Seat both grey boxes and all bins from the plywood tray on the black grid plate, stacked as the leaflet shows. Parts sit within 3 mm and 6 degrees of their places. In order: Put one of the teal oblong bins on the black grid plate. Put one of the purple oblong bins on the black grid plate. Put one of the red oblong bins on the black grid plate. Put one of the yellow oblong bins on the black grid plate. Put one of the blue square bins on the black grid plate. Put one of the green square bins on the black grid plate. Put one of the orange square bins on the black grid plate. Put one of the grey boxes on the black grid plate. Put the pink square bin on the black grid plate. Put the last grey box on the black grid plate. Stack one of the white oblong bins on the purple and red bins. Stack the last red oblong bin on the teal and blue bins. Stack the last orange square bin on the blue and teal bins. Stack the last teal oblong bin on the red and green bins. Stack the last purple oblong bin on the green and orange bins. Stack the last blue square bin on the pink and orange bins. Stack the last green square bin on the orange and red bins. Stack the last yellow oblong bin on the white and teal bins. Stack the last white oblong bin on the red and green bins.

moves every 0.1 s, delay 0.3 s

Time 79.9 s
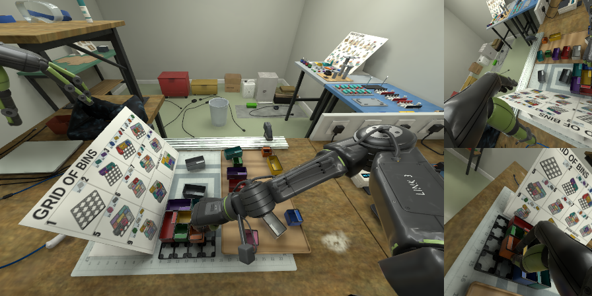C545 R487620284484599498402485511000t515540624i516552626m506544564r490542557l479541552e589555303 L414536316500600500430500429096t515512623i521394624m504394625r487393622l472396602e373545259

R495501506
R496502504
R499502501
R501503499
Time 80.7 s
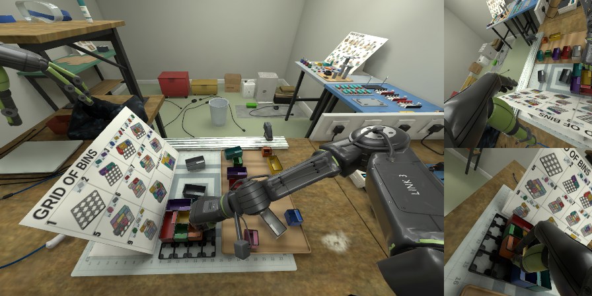C545 R485622286484599498402485511000t515540624i516552626m506544564r490542557l479541552e587556304 L414536316500600500430500429096t515512623i521394624m504394625r487393622l472396602e373545259

hold
R501498498t502506498i501495498
Rt500502499i500498499
R502497498t500499500i500501500
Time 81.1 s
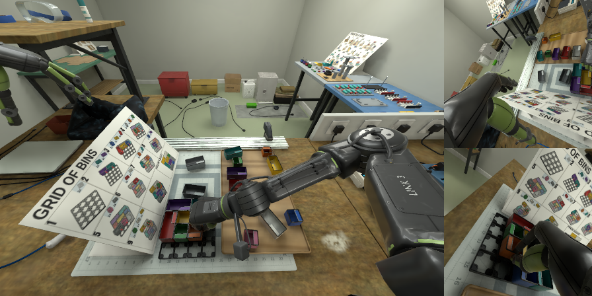C545 R485623286484599498402485512000t515540624i516552626m506544564r490542557l479541552e587557303 L414536316500600500430500429096t515512623i521394624m504394625r487393622l472396602e373545259

R502497499t500496500i500503500
Rt500495500i499505500
R502497499t500494500i499507500m500499504r500498503l500498502
R502493499t500497500i499505500m500500504r500497504l501498503
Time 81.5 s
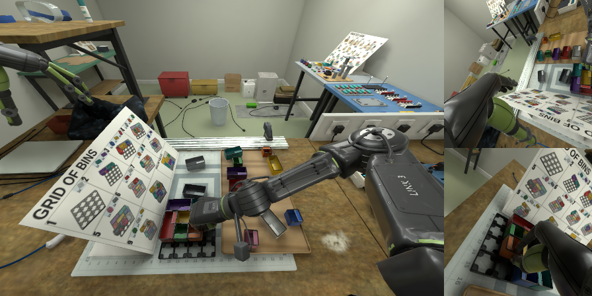C545 R485622285484599498402485512000t515539624i516554626m506544564r490542557l479541552e587557303 L414536316500600500430500429096t515512623i521394624m504394625r487393622l472396602e373545259

R501489499m500500504l500499505
R501486499m500500502r500500505l500500504
R500483500m500500502l500500503e499481501
R496483507500501499500m500500502r500501503e493476503
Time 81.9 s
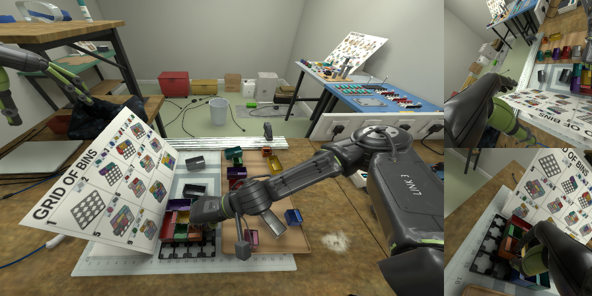C545 R486620285484599498402485512003t515533624i516560625m506544568r490540560l479539555e588555303 L414536316500600500430500429096t515512623i521394624m504394625r487393622l472396602e373545259

R490486516500502498500m500500502r500500502l500500501
R484490528501503496500m500500502l500500501
R480494535501504495500m500500502
R478497539500505495500m500500502
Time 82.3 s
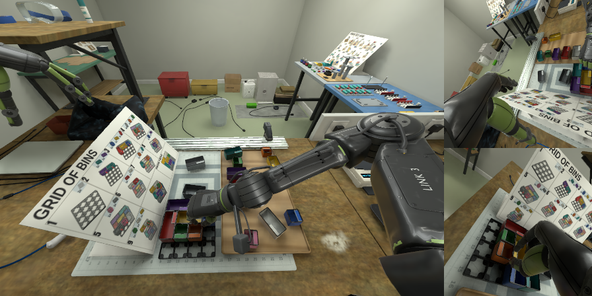C545 R484614288485599498402486513003t515533624i516560625m507544570r490540565l479539558e586549304 L414537316500600500430500429096t515512623i521394624m504394625r487393622l472396602e373545259

R478500539500506495500m500500502
R478503540501506496500
R479506539501505496500e467497504
R482506533501504496500
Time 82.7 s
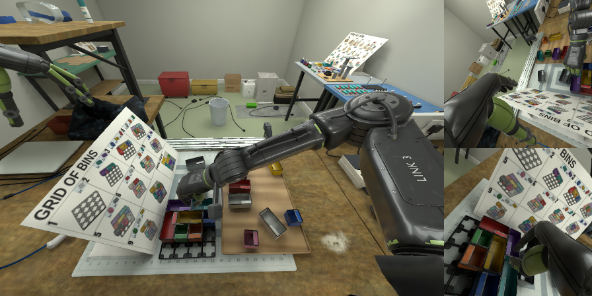C545 R476612304493600499402493519003t515534624i516560625m507543573r490540566l478539559e576539307 L414537316500600500430500429096t515512623i521394624m504394625r487393622l472396602e373545258

R485504523501503497500
R492502511
hold
hold
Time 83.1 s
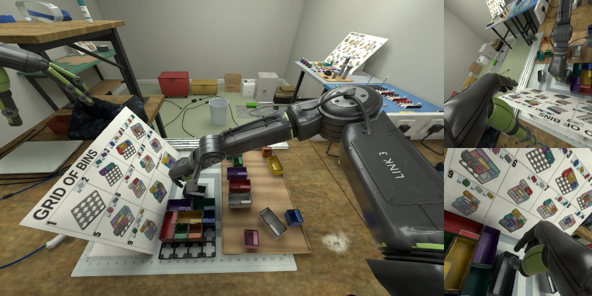C545 R467615319499600500403499526003t515534624i516560625m507543574r490540566l478539559e562536308 L414537316500600500430500429096t515512623i521394624m504394625r487393622l472396602e373545259

hold
hold
hold
R500508498
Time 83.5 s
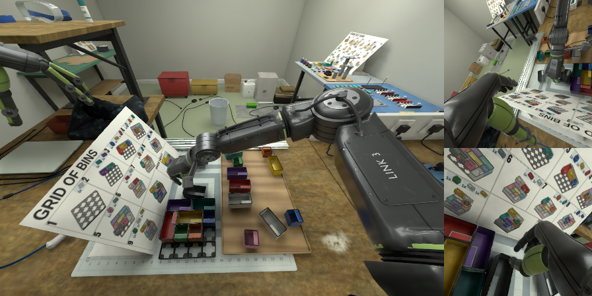C545 R466615321500600500404500527003t515534624i516560625m507543574r490540566l478539559e560538309 L414537316500600500430500429096t515512623i521394624m504394625r487393622l472396602e373545259

R500517497
R501520498
R501516499
R501509499
R501501499500500500500
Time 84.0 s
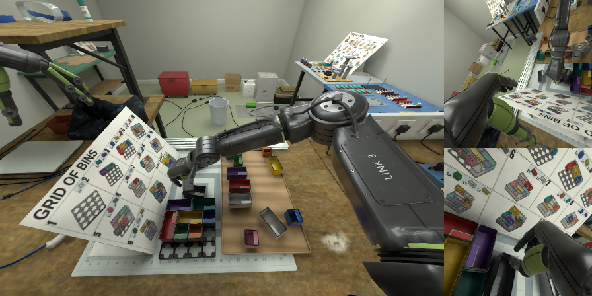C545 R466619321500600500404500526003t515534624i516560625m507543574r490540566l478539559e559540309 L414537316500600500430500429096t515512623i521394624m504394625r487393622l472396602e373545259

hold
hold
hold
hold
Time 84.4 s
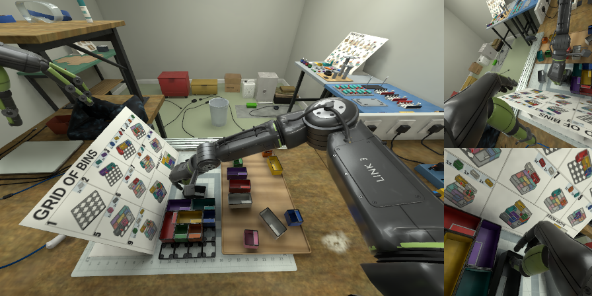C545 R466624321500600500404500527003t515534624i516560625m507543574r490540566l478539559e558543310 L414537316500600500430500429096t515512623i521394624m504394625r487393622l472396602e373545258

Rt500504500i500495500
hold
Rt500504500i501495500
Rt500504500i501494500
Rt500504500i501495500
Rt500504500
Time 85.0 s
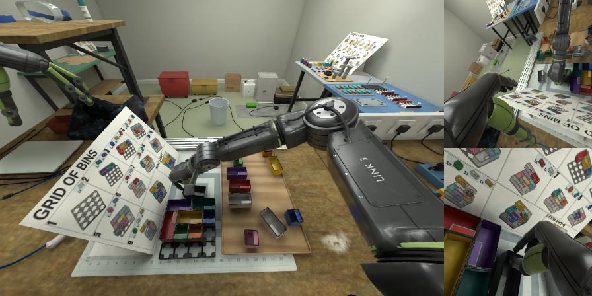C545 R466624321500600500404500526000t515536624i516557626m507543574r490540566l478539559e558543310 L414537316500600500430500429096t515512623i521394624m504394625r487393622l472396602e373545259

R501496498t500501500i500496499e498494499
R501489498t501505498i501492497m500500499r500500499l501500499
R501481498t501507497i501491497m500500497r500500497l501500497
R501475499t501509497
